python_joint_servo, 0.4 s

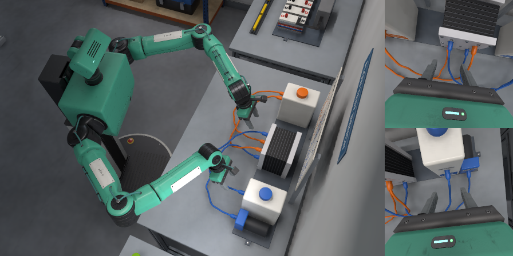R joints 107 45 -104 97 -99 76 -115, 694 -264 206, 39 -8 -92, -20 -98 0, 60. L joints 97 19 -90 76 79 -77 47, 755 44 210, 39 -9 -92, -21 -98 0, 60. Torso joints 630. Base. Camera 748 -791 1564, -17 48 -86, 97 22 -7
right.servo_j([1.874, 0.782, -1.814, 1.686, -1.730, 1.329, -2.010])
right.gripper.move(0.060)
left.servo_j([1.698, 0.335, -1.578, 1.330, 1.383, -1.338, 0.814])
left.gripper.move(0.060)
torso.move(0.630)
base.move(0.000, 0.000, 0.000)

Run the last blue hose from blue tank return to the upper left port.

right.servo_j([1.901, 0.806, -1.800, 1.757, -1.716, 1.368, -1.972])
left.servo_j([1.715, 0.372, -1.562, 1.415, 1.395, -1.376, 0.858])
